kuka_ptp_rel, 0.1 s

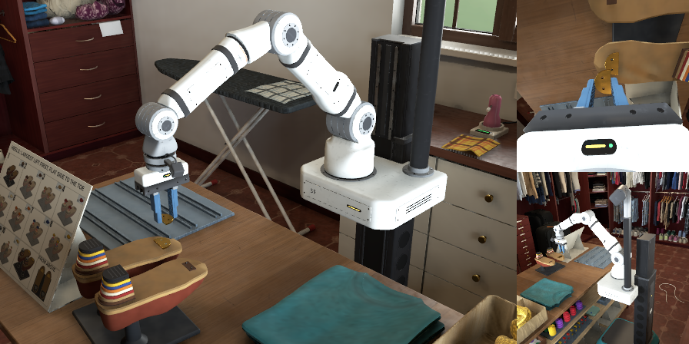R joints 1 40 78 -1 63 94, 690 -18 195, -1 -1 -100, 100 -9 -1, 28. Torso joints 505. Base. Camera 1305 980 806, -61 -68 -41, -74 68 -2

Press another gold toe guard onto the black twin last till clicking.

PTP_REL {A1 -2.17, A2 1.23, A3 -2.25, A4 -0.01, A5 1.05, A6 2.17}
GRIP(0.2)
